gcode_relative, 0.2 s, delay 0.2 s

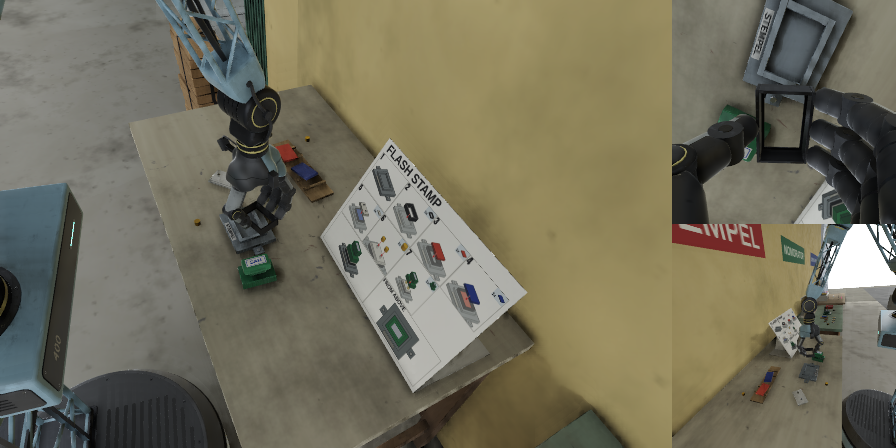R 490 253 919, -1 0 -100, 86 50 0, 46, tips 0 -36 175, 30 33 178, 0 33 178, -30 33 178. Base. Camera 423 -394 1616, 24 62 -75, 96 -28 8

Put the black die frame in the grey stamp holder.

G91 G1 X-5.5 Y14.9 Z-20.5 A0.4 B-0.1 C-5.1 S31.1
